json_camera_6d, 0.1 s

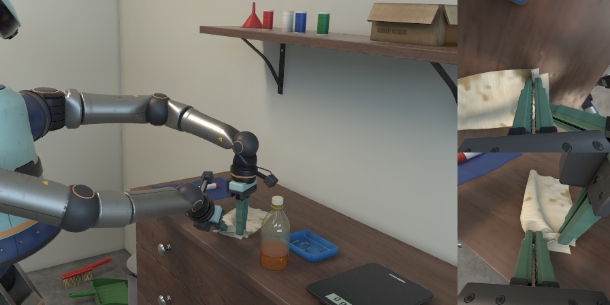R -20 195 1373, 31 41 86, 91 13 -39, 3. L 32 200 1362, -4 96 27, -49 21 -84, 3. Camera 581, 3 -96 -28
{"right": {"position": [-0.020, 0.195, 1.373], "rotation": [0.275, -0.903, 0.329, 0.910, 0.134, -0.393], "gripper": 0.003}, "left": {"position": [0.032, 0.200, 1.362], "rotation": [0.869, 0.165, -0.466, -0.493, 0.213, -0.843], "gripper": 0.003}}

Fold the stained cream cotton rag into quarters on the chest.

{"right": {"position": [-0.020, 0.198, 1.372], "rotation": [0.284, -0.895, 0.345, 0.909, 0.137, -0.393], "gripper": 0.005}, "left": {"position": [0.032, 0.201, 1.363], "rotation": [0.869, 0.168, -0.465, -0.493, 0.210, -0.844], "gripper": 0.000}}
